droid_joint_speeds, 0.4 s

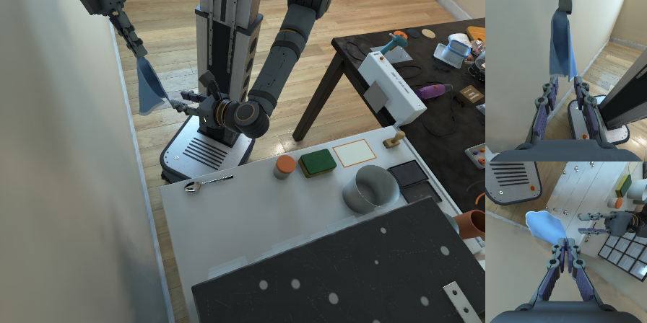R joints -40 -5 135 31 -90 8, 248 -79 997, 10 57 -82, 14 81 57, 3. L joints -17 7 87 71 -91 68, 272 53 913, -16 -90 -41, -98 17 1, 29. Torso joints 912. Camera 655 334 1450, -48 -10 -87, -42 90 13

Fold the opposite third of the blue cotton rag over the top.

[0.00, 0.00, 0.00, 0.00, 0.00, 0.00, 0.96, 0.00, 0.00, 0.00, 0.00, 0.00, 0.00, 0.72, 0.000]
